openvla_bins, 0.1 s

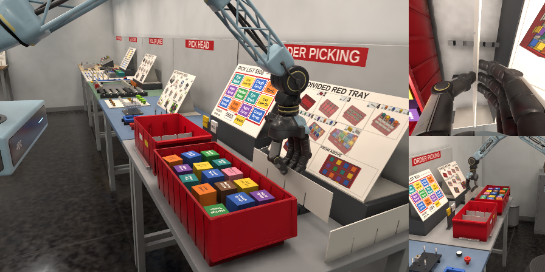R 258 98 930, 8 93 36, 91 -22 36, 0, tips 0 -12 175, 30 8 177, 0 8 178, -30 9 177. Base. Camera 508, 2 -95 -31

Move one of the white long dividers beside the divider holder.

128 131 129 128 128 128 0 128 128 128 128 128 128 128 128 128 128 128 128 128 128 128
